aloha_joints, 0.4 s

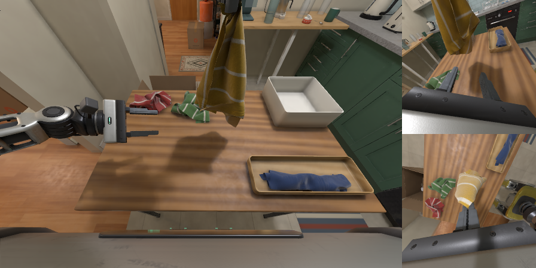R joints 132 15 -101 74 129 -102 120, 427 -48 1285, 0 -1 -100, -87 -48 0, 2. L joints 60 80 -85 123 154 -26 -124, 375 142 1032, 27 -90 -33, -86 -7 -51, 50. Torso joints 476. Base. Head 0 54. Camera 113 0 1339, 58 0 -81, 0 -100 0
[1.042, 1.390, -1.481, 2.140, 2.687, -0.459, -2.167, 0.45, 2.303, 0.257, -1.763, 1.288, 2.244, -1.781, 2.096, 0.02, 0.476, 0.000, 0.000, 0.000, 0.000, 0.948]

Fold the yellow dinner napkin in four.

[0.645, 1.313, -1.128, 2.091, 2.883, -0.479, -2.518, 0.45, 2.300, 0.258, -1.782, 1.284, 2.246, -1.768, 2.187, 0.00, 0.476, 0.000, 0.000, 0.000, 0.001, 0.947]
